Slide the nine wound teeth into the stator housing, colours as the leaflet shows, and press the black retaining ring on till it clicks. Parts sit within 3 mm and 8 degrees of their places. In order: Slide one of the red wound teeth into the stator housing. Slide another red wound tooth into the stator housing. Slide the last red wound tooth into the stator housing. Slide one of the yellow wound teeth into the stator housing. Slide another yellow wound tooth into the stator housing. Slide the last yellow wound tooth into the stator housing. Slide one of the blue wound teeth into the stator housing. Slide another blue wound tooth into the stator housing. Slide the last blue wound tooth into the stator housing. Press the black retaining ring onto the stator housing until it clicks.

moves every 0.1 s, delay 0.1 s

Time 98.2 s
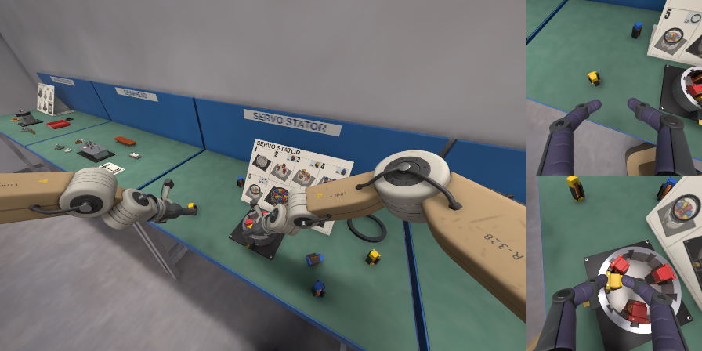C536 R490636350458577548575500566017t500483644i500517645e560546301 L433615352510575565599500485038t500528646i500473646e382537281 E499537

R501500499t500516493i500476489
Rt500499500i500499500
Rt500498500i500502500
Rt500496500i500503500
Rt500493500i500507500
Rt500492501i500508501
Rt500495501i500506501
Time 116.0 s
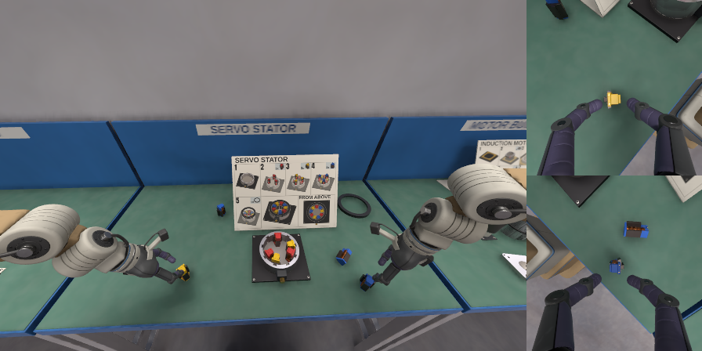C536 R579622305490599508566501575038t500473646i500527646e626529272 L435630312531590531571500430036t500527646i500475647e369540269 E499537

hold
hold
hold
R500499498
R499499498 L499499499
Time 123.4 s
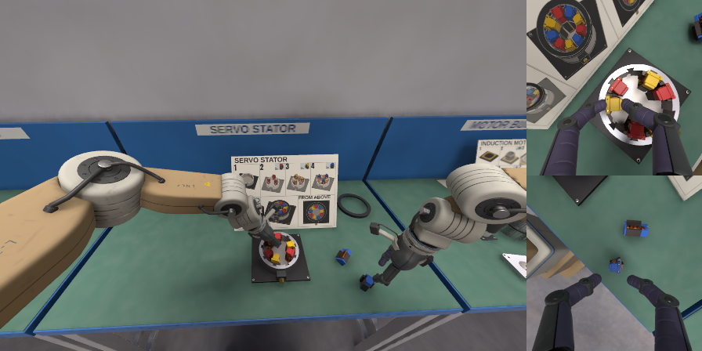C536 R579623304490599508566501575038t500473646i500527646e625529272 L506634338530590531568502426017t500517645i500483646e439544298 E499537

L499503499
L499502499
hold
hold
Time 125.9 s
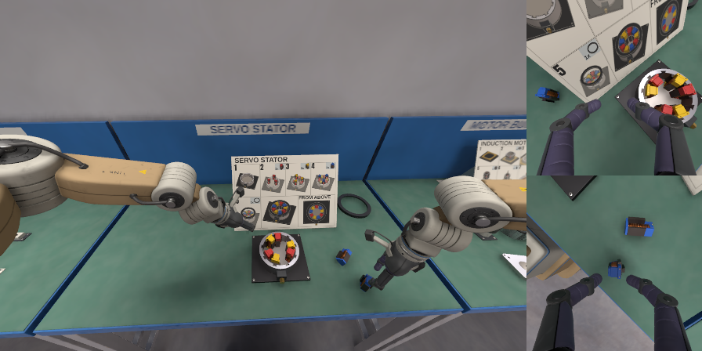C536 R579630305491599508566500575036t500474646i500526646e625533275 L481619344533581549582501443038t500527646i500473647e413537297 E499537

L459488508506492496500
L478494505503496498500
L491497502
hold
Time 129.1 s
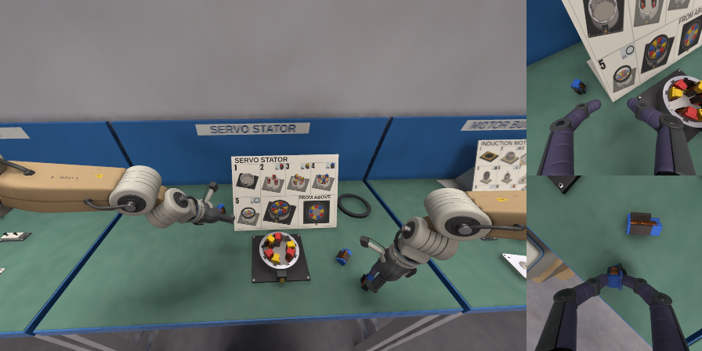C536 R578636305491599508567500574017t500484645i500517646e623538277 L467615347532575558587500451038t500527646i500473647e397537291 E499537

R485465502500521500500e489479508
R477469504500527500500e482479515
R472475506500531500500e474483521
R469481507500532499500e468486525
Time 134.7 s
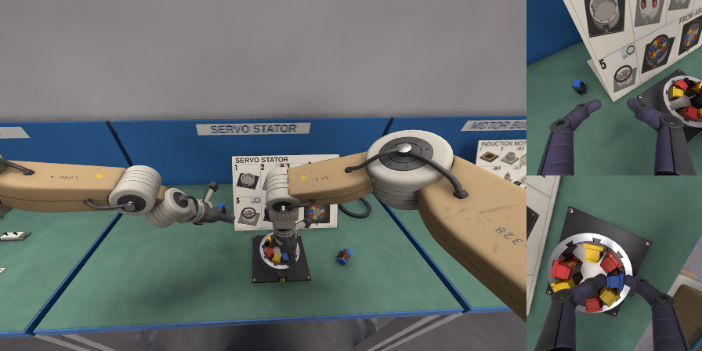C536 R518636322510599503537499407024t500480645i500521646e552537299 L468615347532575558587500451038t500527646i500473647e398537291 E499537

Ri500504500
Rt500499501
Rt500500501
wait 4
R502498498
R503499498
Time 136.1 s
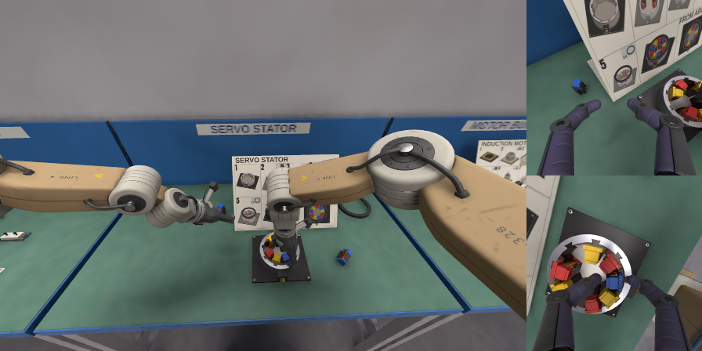C536 R518636322510599503537499407038t500473646i500527646e552537299 L468615347532575558587500451038t500527646i500473647e398537291 E499537

R503480499t500514496i500482495
R512477500500499502500t500505499i500494499
R525481501501497505500t500513496i500481494
R543487503502491512500t500494502i500508503
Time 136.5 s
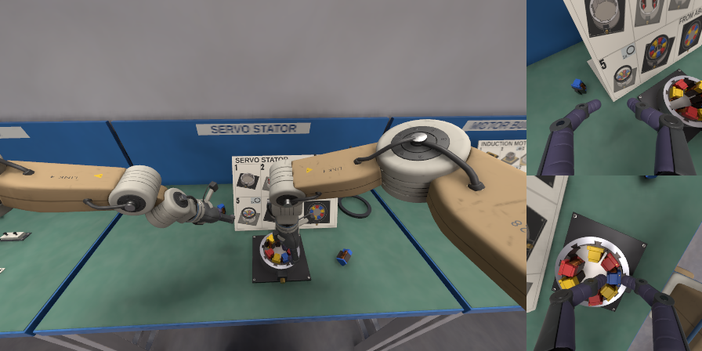C536 R520630322509600503538500407018t500482644i500516644e556532299 L468615347532575558587500451038t500527646i500473647e398537291 E499537

R557491504503486520500i500509503e599491494
R564495504502483525500t500491503e610500479
R566497504502482527500e603511466
R565499506501481527500e587520459
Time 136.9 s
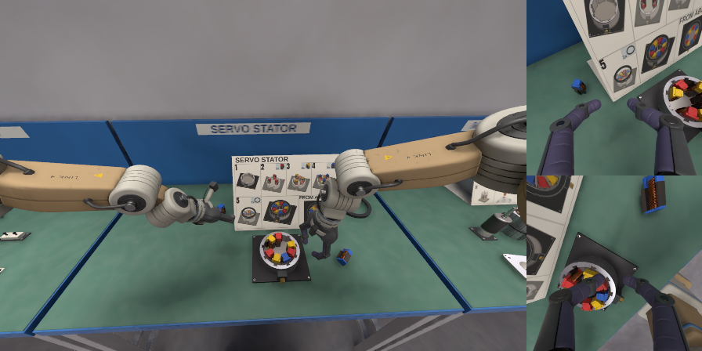C536 R539626324485599506551513415029t500477646i500522646e592528296 L468614347532575558587500451038t500527646i500473647e398536291 E499537

R565501506500482526500e564527461
R564504506498482526500e536528475
R562506506498483525500e511528492
R554512506498485521500e488528512
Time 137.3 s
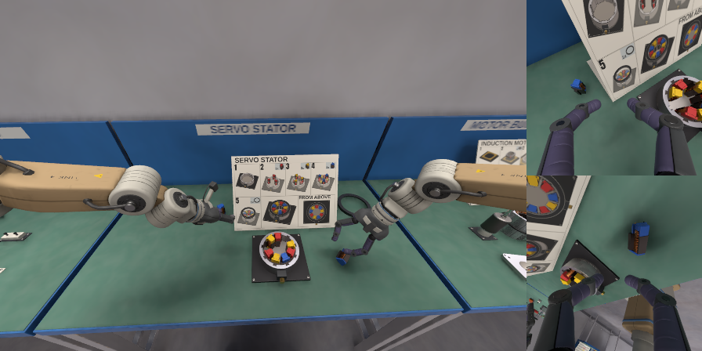C536 R565626326449586497562535430031t500476646i500523646e619537281 L467614347532575558587500451038t500527646i500473647e397537291 E499537

R541517504498489516500e475532521
R520518501499493509500e477530517
R501516498e486522509
R494510496
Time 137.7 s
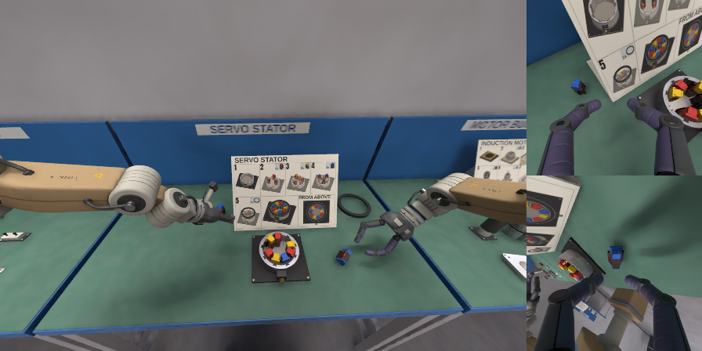C537 R582632328431571486563549439031t500476646i500523646e614548285 L467615347532575558587500451038t500527646i500473647e397536291 E499537

R496503497
hold
hold
hold
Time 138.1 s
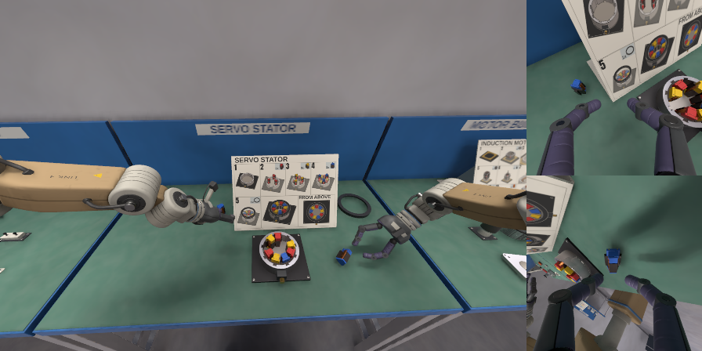C536 R581635328431571485563549440031t500476646i500523646e613551286 L467614347532575558587500451038t500527646i500473647e397536291 E499537

hold
R498498498
R496498498
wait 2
R498499499
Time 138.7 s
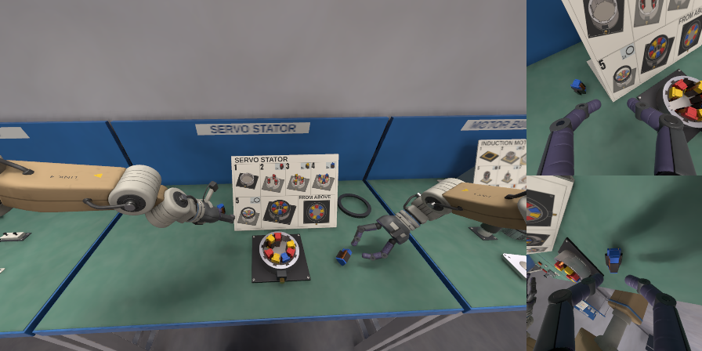C536 R580635327431571485563549439031t500476646i500523646e613551286 L467614347532575558587500451038t500527646i500473647e397536291 E499537

R491508499
R484518499
R483521500501500499500
R486517501
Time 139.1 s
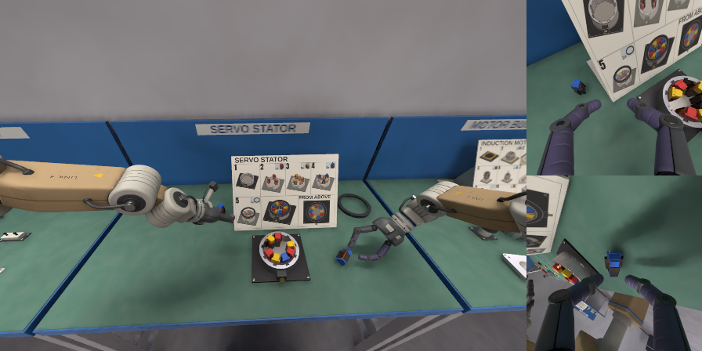C536 R577639328431571485563549439031t500476646i500523646e611554287 L467614347532575558587500451038t500527646i500473647e397536291 E499537

R490513502
R493509502
R497504501
hold
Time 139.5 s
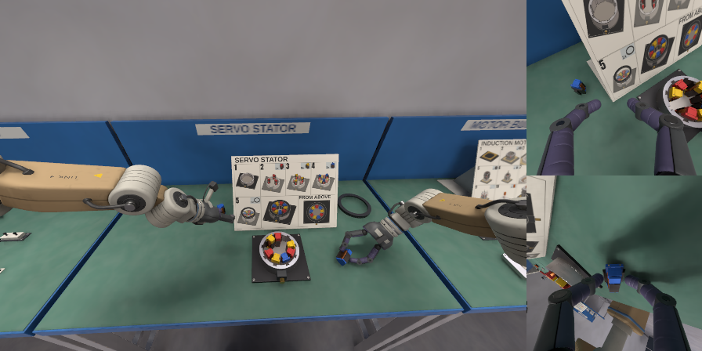C536 R573646329431571486563549440031t500476646i500523646e607559288 L467614347532575558587500451038t500527646i500473647e397536291 E499537

hold
hold
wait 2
R500498499
Ri500501501
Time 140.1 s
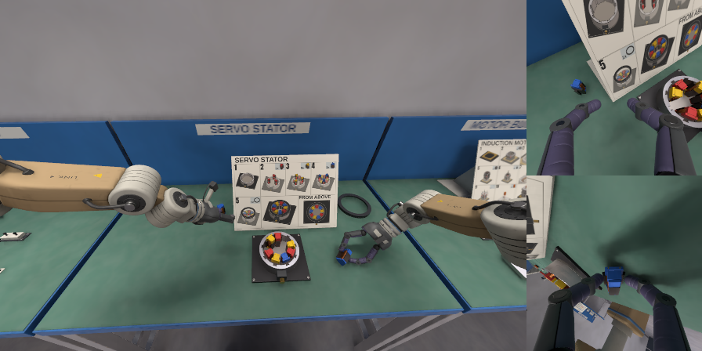C536 R573646329432572486563549440031t500476646i500523646e607559288 L467614347532575558587500451038t500527646i500473647e397536291 E499537

Ri500501500
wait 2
Rt500512500i500488500
Ri500489500
Rt500502499i500495500
Rt500505497i500494497
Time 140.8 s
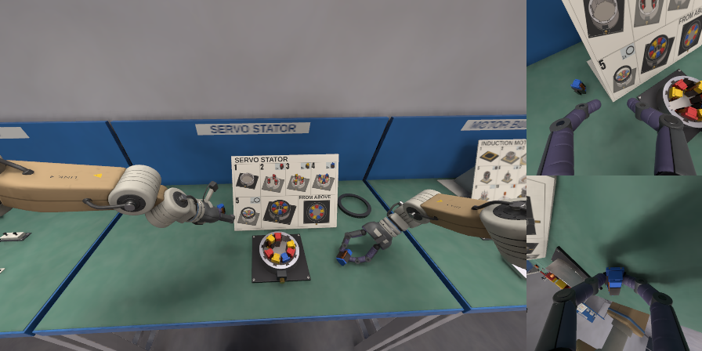C536 R574646329431571486563549440022t500480648i500519647e607559288 L467614347532575558587500451038t500527646i500473647e397536291 E499537

Rt500508496i500491496
Rt500511497i500490497
Ri500490497
Rt500509498i500488497
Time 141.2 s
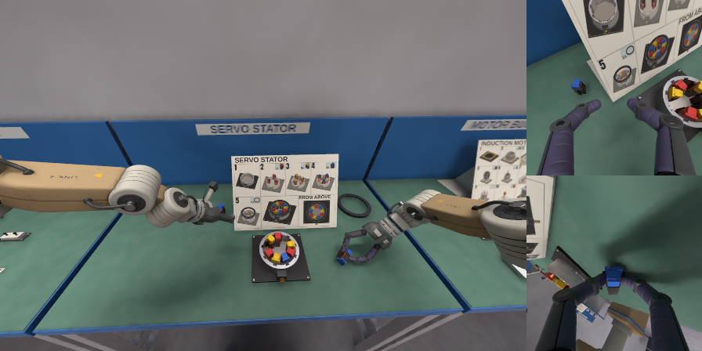C536 R574646329431571486563549440019t500482646i500518646e607559288 L467614347532575558587500451038t500527646i500473647e397536291 E499537

Rt500509497i500486495
Rt500510497i500485495
Rt500511496i500484493
Rt500512496i500483493
Rt500513495i500481492
hold
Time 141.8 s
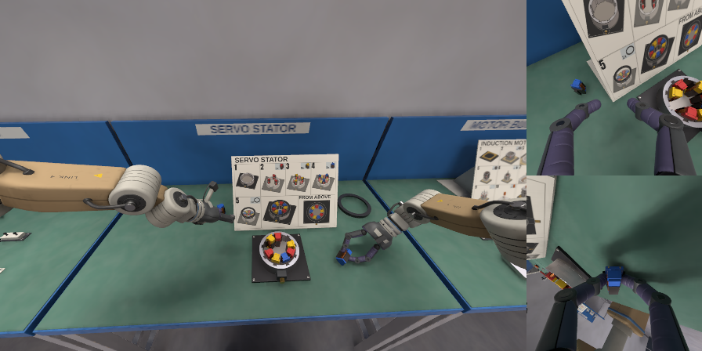C536 R574646329431571486563549440018t500483646i500518647e607559288 L467614347532575558587500451038t500527646i500473647e397536291 E499537

Rt500514495i500479491
Rt500515494i500478490
Ri500476490
Rt500517493i500476489
R499494498i500475489
R499485498t500518492i500473487
R500477500502502496500t500519492i500472487
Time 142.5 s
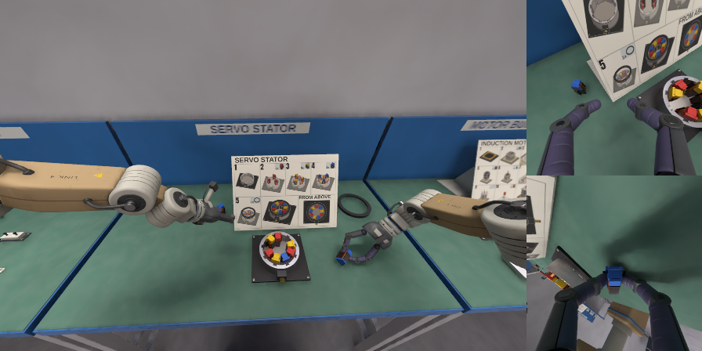C536 R574646329432572486563549440017t500484646i500518647e607559288 L467614347532575558587500451038t500527646i500473647e397536291 E499537

R502473501506506488500i500471486
R504475503511509481500t500520491i500470485
R507480505514511476500t500520490i500468484
R508486508514512474500t500521490i500467483
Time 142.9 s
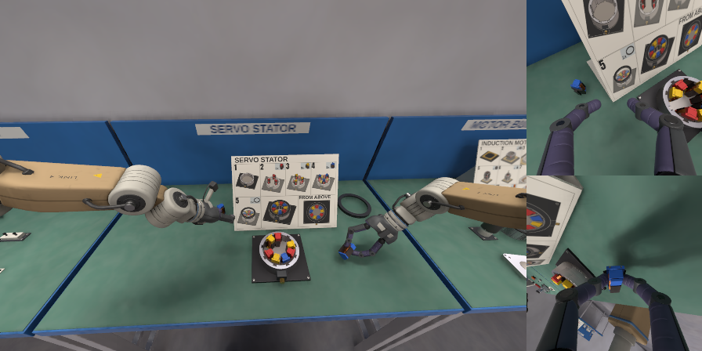C536 R575637330442582497566544439016t500485646i500518647e618547282 L467614347532575558587500451038t500527646i500473647e397536291 E499537

R508491509514513474500
R508493511513513474500t500522489i500466482
R508495511513513473500t500523488i500466481
R509497511512512472500t500524487i500465480
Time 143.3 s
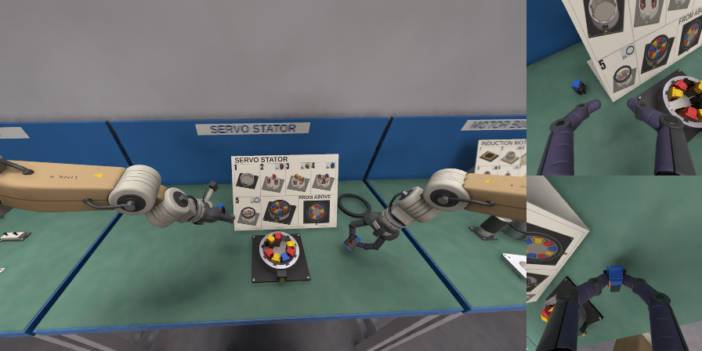C536 R580634335478595522568531434015t500486646i500517647e621539279 L467614347532575558587500451038t500527646i500473647e397536291 E499537

R509499511512513472500i500464479
R509500511511513471500t500525486i500463478
R508501511510513471500
R508502512510513471500t500527485i500461476
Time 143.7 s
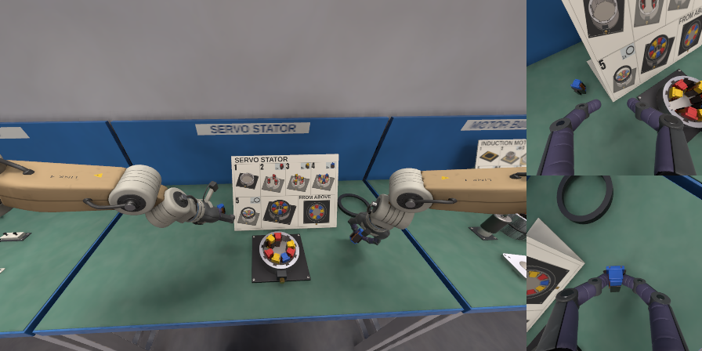C536 R586634341520590538565517426015t500486646i500517647e608538290 L467614347532575558587500451038t500527646i500473647e397536291 E499537

R508504512510513471500
R508506511509512472500t500528484i500459475
R508510509507511476500i500458474
R506514506505508483500t500529483i500458473
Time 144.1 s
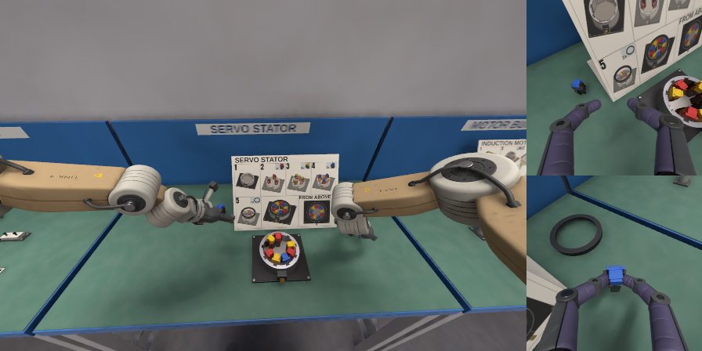C536 R591635347559569542555503416015t500486646i500517647e581548300 L467614347532575558587500451038t500527646i500473647e397536291 E499537

R502515501503504491500t500530482i500457472
R500512498i500456471
Rt500531481i500455470
hold
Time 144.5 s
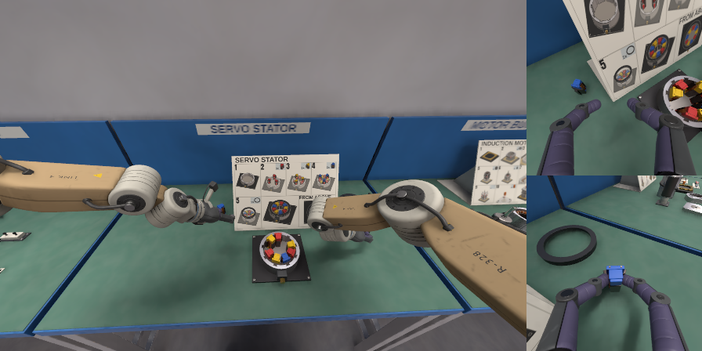C536 R593641348572557540549499413015t500486646i500517646e567560299 L468614347532575558587500451038t500527646i500473647e397536291 E499537

R500499498
hold
hold
R501500499499500501500
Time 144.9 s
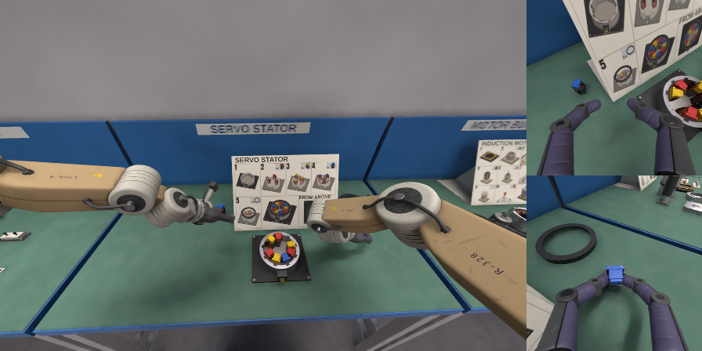C536 R593641348572557540549499413015t500486646i500517646e567561299 L467614347532575558587500451038t500527646i500473647e397536291 E499537

R501501499
R501501499499500501500
R500502499
R501501499499500502500
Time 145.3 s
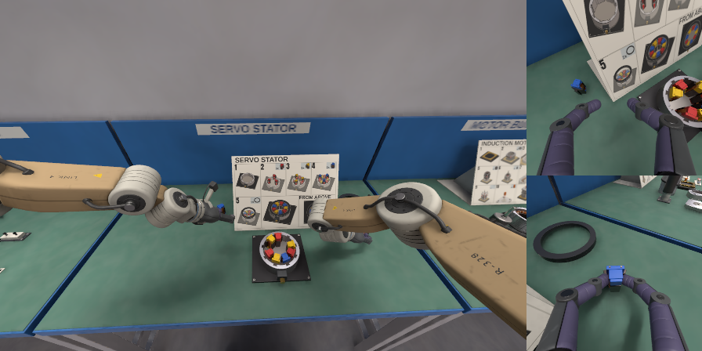C536 R593642349571558539549499413015t500486646i500517646e567561299 L467614347532575558587500451038t500527646i500473647e397536291 E499537

R500501498
R500498498500500500500
R499498498501500499500
hold
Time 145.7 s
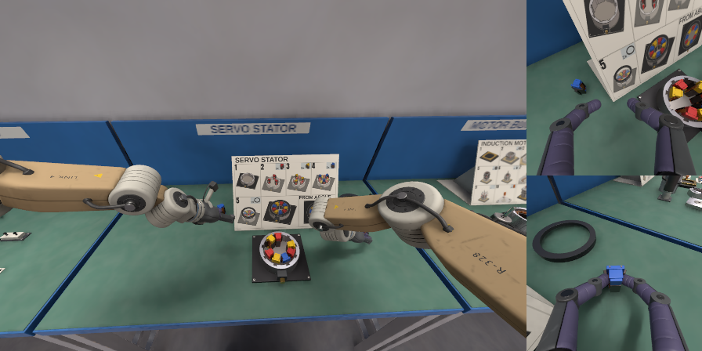C536 R593642349571559539549499413014t500486646i500517646e568560299 L467614347532575558587500451038t500527646i500473647e397536291 E499537

hold
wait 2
Rt500517492i500474488
Rt500501500i500499500
Rt500498500i500502500
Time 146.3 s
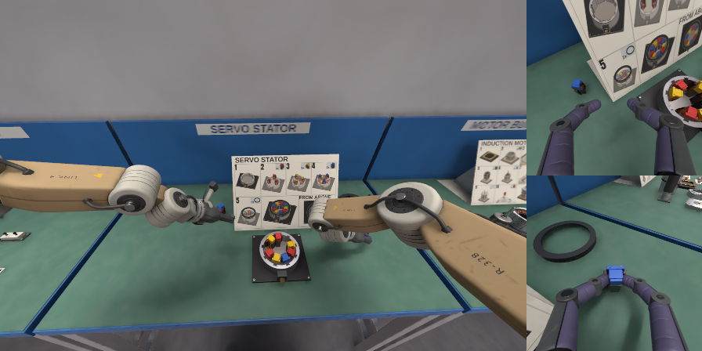C536 R593642349571559539549499413015t500486646i500517647e567561299 L467614347532575558587500451038t500527646i500473647e397536291 E499537

Rt500496500i500504500
Rt500490499i500508499
Rt500490500i500509500
Ri500505500
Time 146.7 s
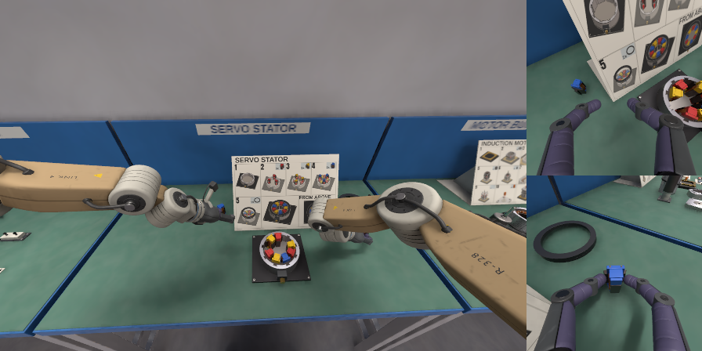C536 R593642349571559539549499413025t500480646i500522647e567561299 L467614347532575558587500451038t500527646i500473647e397536291 E499537

Ri500501500
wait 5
R501499498
hold
R501499498
hold
hold
R501489498
R501480498500498501500
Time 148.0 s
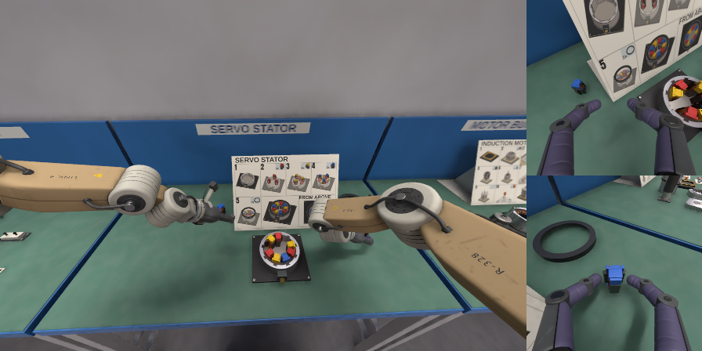C536 R593643349571559539549499413037t500473646i500526647e567561299 L467614347532575558587500451038t500527646i500473647e397536291 E499537

R501478499498492503500
R503482498496484505500
R504486498495477506500
R504489496493473508500e559468489
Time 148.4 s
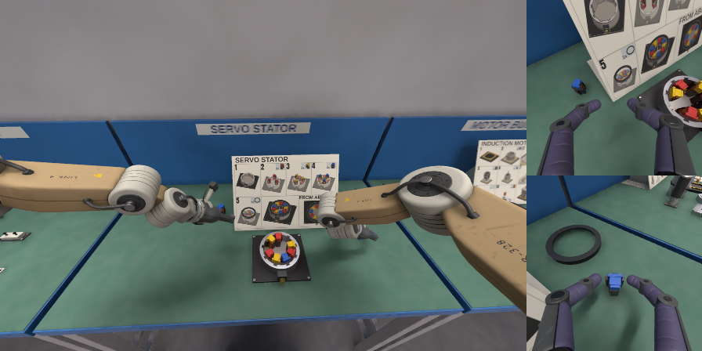C536 R593635349564562545559499419037t500473646i500526647e577551300 L468614347532575558587500451038t500527646i500473647e397536291 E499537

R503491496492471508500e570476479
R502491497491471507500e576488469
R503490498491471506500e571494462
R504489499491471505500e562500458
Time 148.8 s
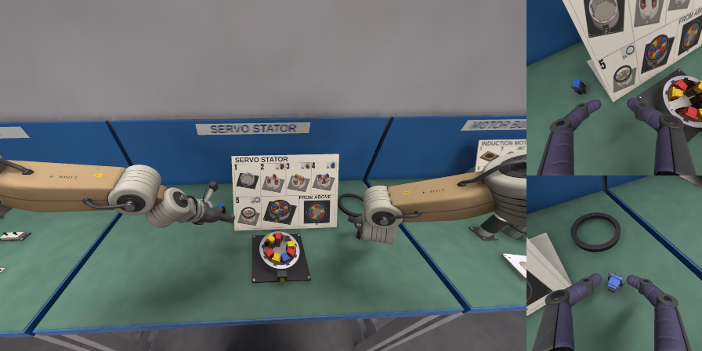C536 R593633348537573557585498447037t500473646i500526647e603542293 L467615347532575558587500451038t500527646i500473647e397537291 E499537

R503489499491469505500e550500457
R503488500491469504500e535496466
R503490500490469502500
R504491499489470501500
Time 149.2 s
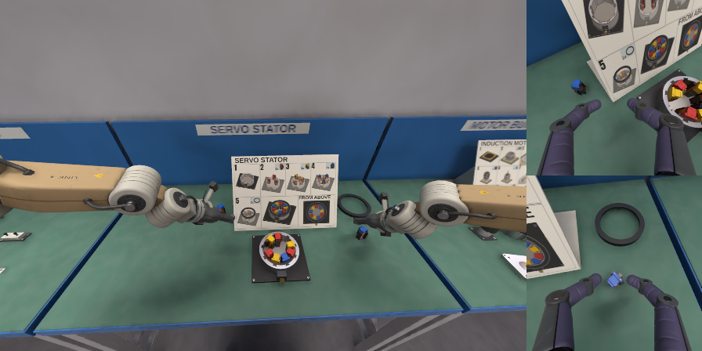C536 R594629348509582556599499486037t500473646i500526647e623540278 L467615348532575558587500451038t500527646i500473647e397537291 E499537

R505492498490471500500
R506494497490471499500
R506496497490471497500
R504499497490472497500e482483518
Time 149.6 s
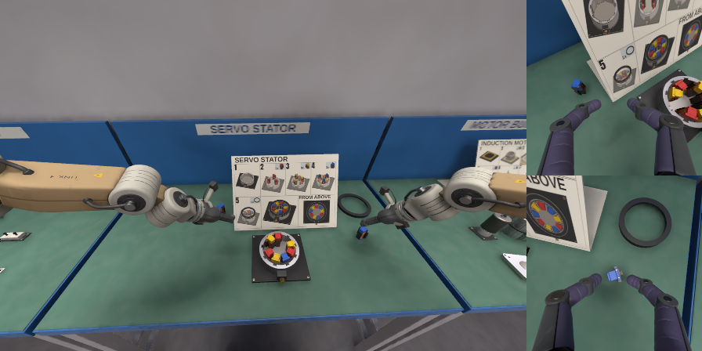C536 R595627347488590543596500528037t500473646i500526647e626537274 L467614347532575558587500451038t500527646i500473647e397536291 E499537

R501505500493480497500e479486521
R499509504497490498500e480493519
R498508502499496499500e487502513
R499502500
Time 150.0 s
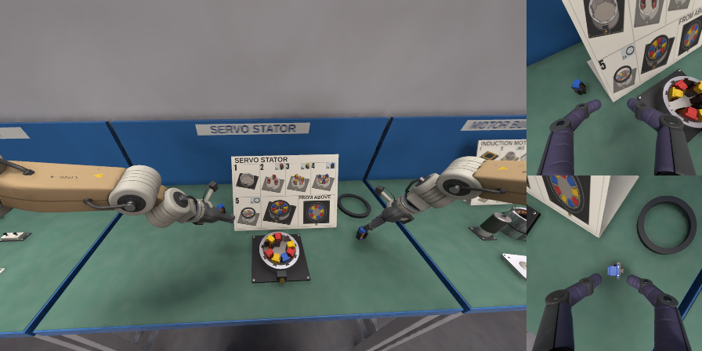C536 R596629347481594529584501554037t500473646i500526647e620532280 L467615347532575558587500451038t500527646i500473647e397537291 E499537

hold
hold
hold
hold
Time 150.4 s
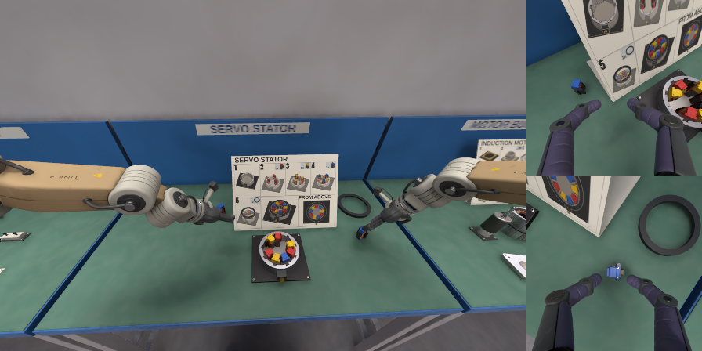C536 R596630348481594528583500555037t500473646i500526647e619532281 L467614347532575558587500451038t500527646i500473647e397536291 E499537

hold
R498499499
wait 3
R497509501
R495519502
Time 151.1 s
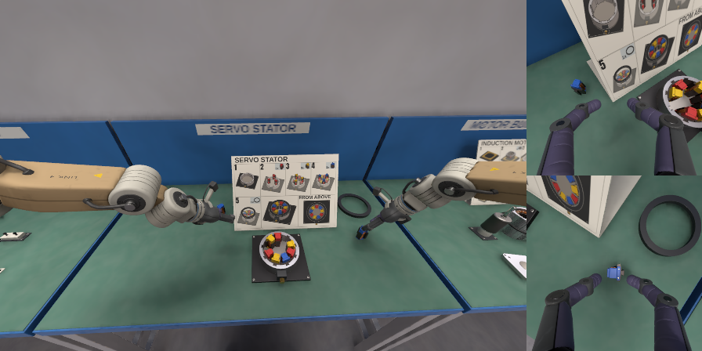C536 R596630348481594528583500555037t500473646i500526647e619533281 L467614347532575558587500451038t500527646i500473647e397536291 E499537

R495520502
R497515502
R498507501
hold
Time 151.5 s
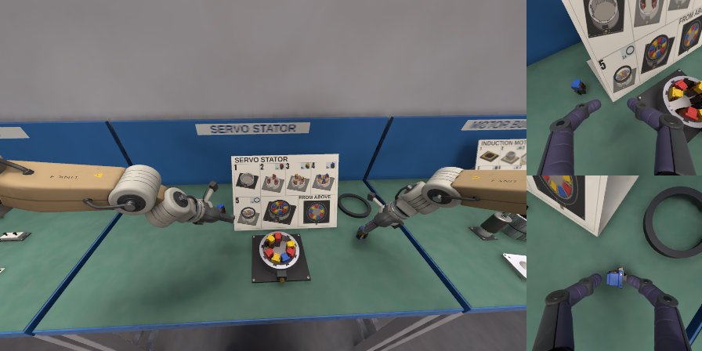C536 R595638349481594528583500555037t500473646i500526647e616538284 L467614347532575558587500451038t500527646i500473647e397536291 E499537

hold
hold
Rt500505500i500494500
Rt500512500i500488500
Rt500511500i500489500
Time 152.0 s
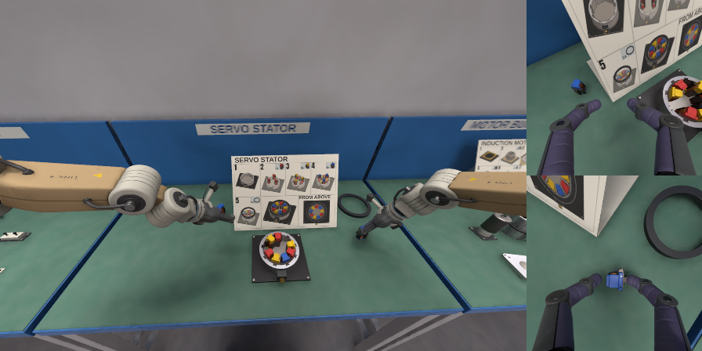C536 R594639349481594528583500555034t500474646i500525647e616538284 L467614347532575558587500451038t500527646i500473647e397536291 E499537

Rt500508498i500487496
Rt500518492i500472486
Rt500528484i500458473
Rt500531482i500457471
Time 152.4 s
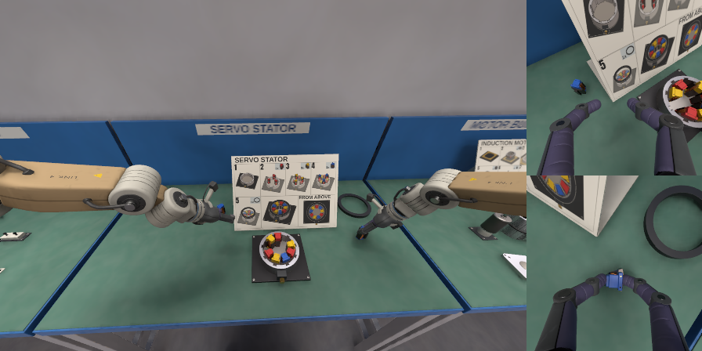C536 R594639349481594528583500555019t500482646i500517646e616538284 L467614347532575558587500451038t500527646i500473647e397536291 E499537

Rt500531482i500455470
hold
hold
hold
hold
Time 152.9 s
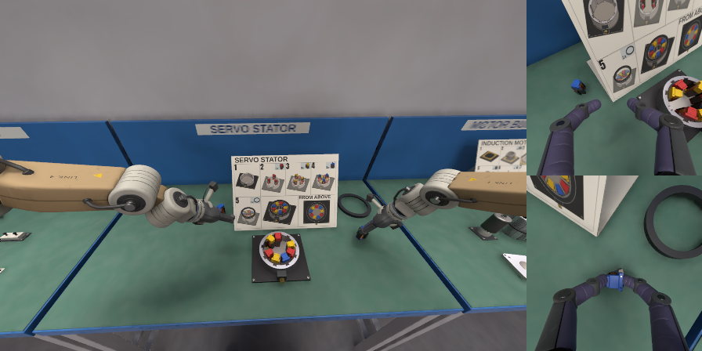C536 R594639349481594528583500555017t500484645i500517646e616538284 L467614347532575558587500451038t500527646i500473647e397536291 E499537

R500497498
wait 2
R499497499
hold
R499495499
R498487498
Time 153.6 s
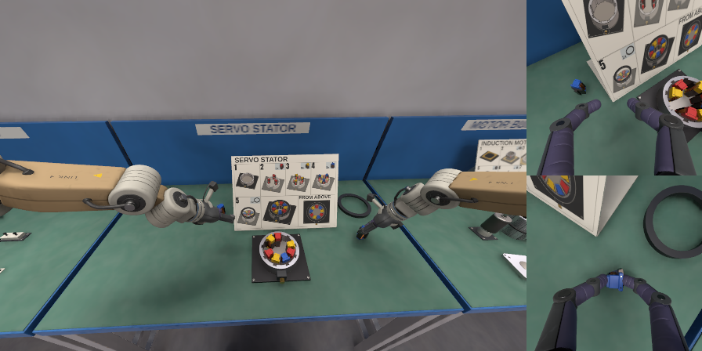C536 R595639349481594528583500555017t500484645i500517646e616538284 L467614347532575558587500451038t500527646i500473647e397536291 E499537

R496476498
R486464497500498500500
R473457495500496500500
R457462492500494499500e491482504
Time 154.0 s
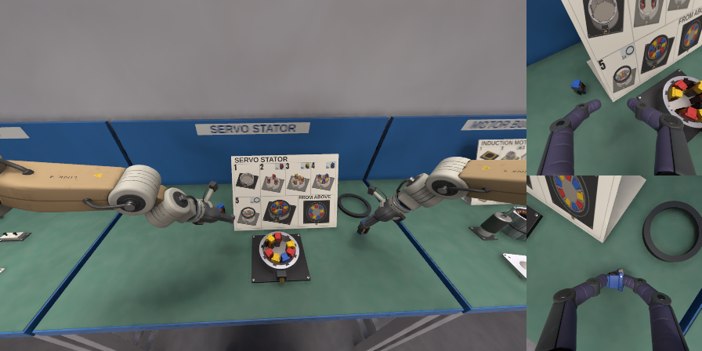C536 R592630349480594529583500556017t500484645i500517646e617533282 L467614347532575558587500451038t500527646i500473647e397536291 E499537

R444470490499492499500
R437481489499491499500
R435488490500491500500
R434493489500491500500
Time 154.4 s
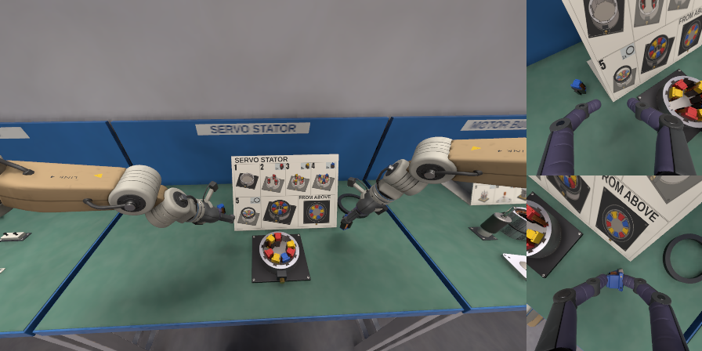C536 R568618345479594526576499565017t500484645i500517646e612526285 L467615347532575558587500451038t500527646i500473647e397537291 E499537

R434495488500492500500
R434497488500492499500
R435498489500492500500
R437499489500492500500
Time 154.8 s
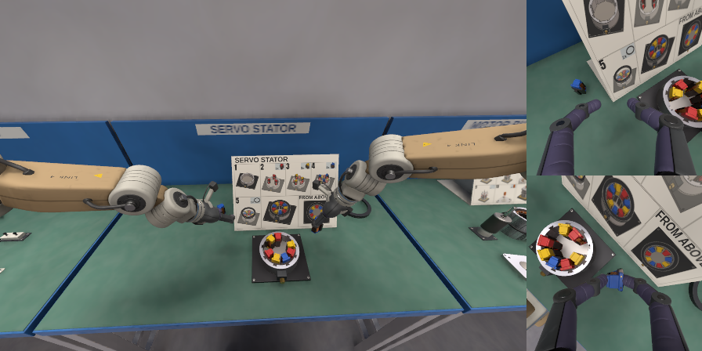C536 R541617341477594523567498574017t500484645i500517646e598524293 L467615347532575558587500451038t500527646i500473647e397536291 E499537

R444500490500494500500
R460505492500496500500
R478510495
R492514497
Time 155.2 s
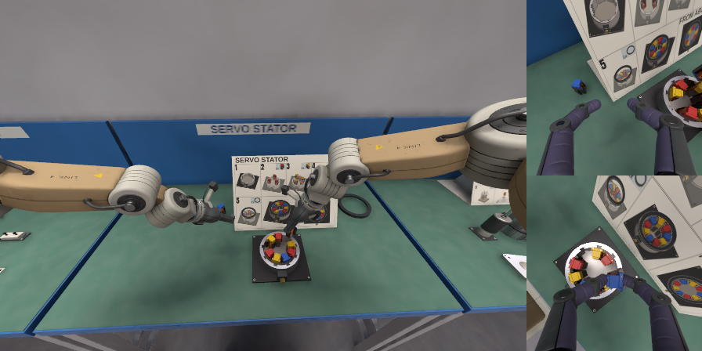C536 R522619338475595521562499579017t500484645i500517646e582526298 L468615347532575558587500451038t500527646i500473647e398536291 E499537

R498515498
R501509499
R501502499
hold
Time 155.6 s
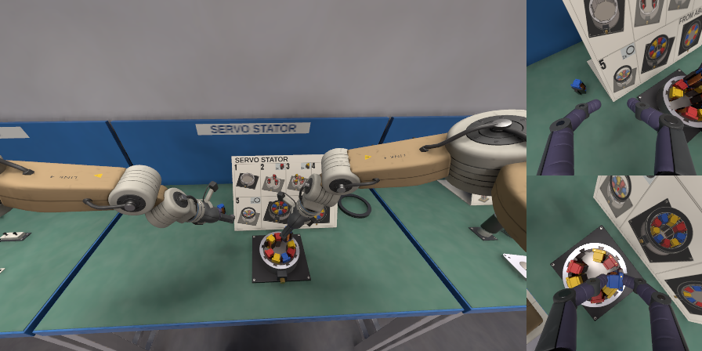C536 R520625338475594521562499579017t500484645i500517646e579530299 L467615347532575558587500451038t500527646i500473647e397536291 E499537

hold
hold
hold
R502499499
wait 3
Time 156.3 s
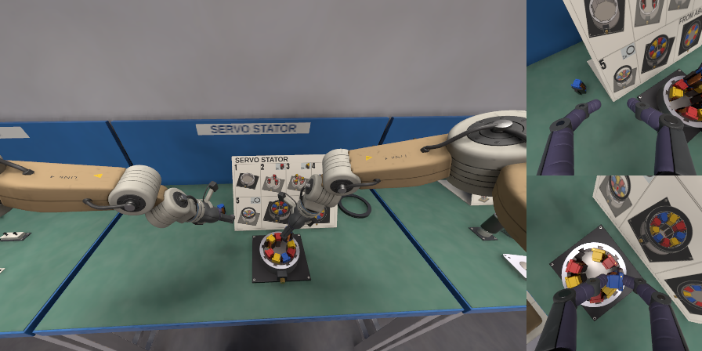C536 R520625338475594521562499579017t500484645i500517646e579530300 L467615347532575558587500451038t500527646i500473647e397536291 E499537

hold
R500500499
R500501499
R500503498
R500504498
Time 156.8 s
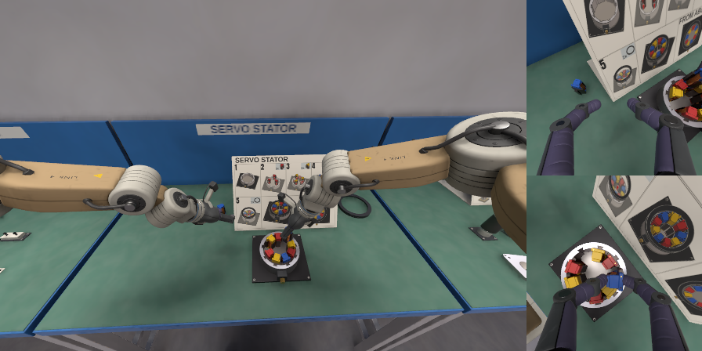C536 R520626338475594521562499579017t500484645i500517646e579531300 L467615347532575558587500451038t500527646i500473647e397536291 E499537

R501504499
R501503499501500500500
R500504499
R501505498
